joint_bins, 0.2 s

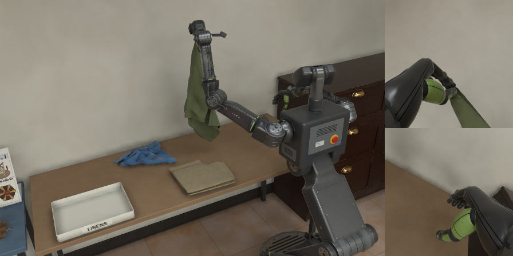R joints 60 45 -40 133 48 -92 66, 457 -128 261, 21 27 -94, 97 4 23, 70, tips 15 4 125, 21 90 126, 4 89 125, -13 90 121, -28 92 108. L joints 115 33 -24 59 56 -74 -3, 571 322 744, 79 -22 -57, -55 15 -82, 0, tips 17 -37 124, 21 -50 126, 7 -47 126, -13 -47 121, -28 -49 109. Torso joints 379. Base. Camera -1165 1132 1166, 82 -35 -45, -42 -91 -6

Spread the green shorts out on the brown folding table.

119 128 137 128 125 139 142 188 128 128 128 128 128 128 128 128 128 128 128 128 128 128 128 124 126 130 131 133 127 128 0 128 128 128 128 128 128 128 128 128 128 128 128 128 128 128 128 128 128 128
